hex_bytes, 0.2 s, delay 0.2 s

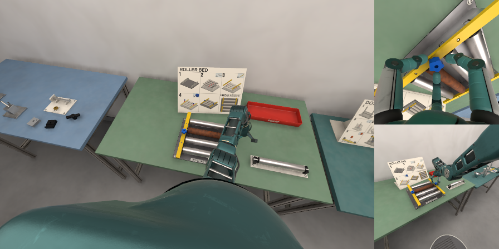R 243 772 424, -21 98 -2, -97 -21 -13, 42, tips 0 -29 151, 25 15 152, -25 15 152. Base. Camera 861, 0 83 56, 100 0 0

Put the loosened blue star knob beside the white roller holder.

7FF8048038026CED90AC8800800800800800800800800800800800800
